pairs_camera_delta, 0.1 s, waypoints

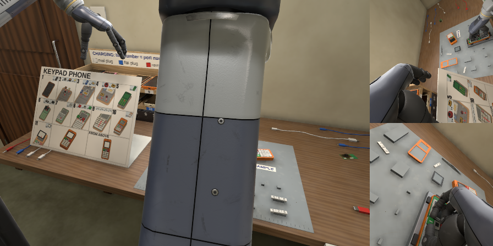R 90 166 622, -1 87 50, 34 -47 82, 4, tips 17 33 106, 19 59 107, 7 45 65, -10 43 57, -21 41 52. L -254 -211 656, 0 87 49, -99 7 -12, 96, tips 15 12 123, 21 -106 124, 4 -106 125, -13 -107 122, -28 -104 102. Base. Camera 1294, 1 -87 -49

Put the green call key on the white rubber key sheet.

R: position x=+0 y=+1 z=+0 rotation rx=-0.3 ry=+0.0 rz=-0.4 grip=+3 thumb thumb_x=+0 thumb_y=-2 thumb_z=+0 index index_x=+0 index_y=+2 index_z=+0 middle middle_x=+0 middle_y=+0 middle_z=+0 ring ring_x=+0 ring_y=+0 ring_z=+0 little little_x=+1 little_y=-1 little_z=+1 | L: position x=+1 y=+0 z=+0 rotation rx=-0.1 ry=-0.7 rz=+0.0 | base forward=+1 left=+1 turn_left=+0.0
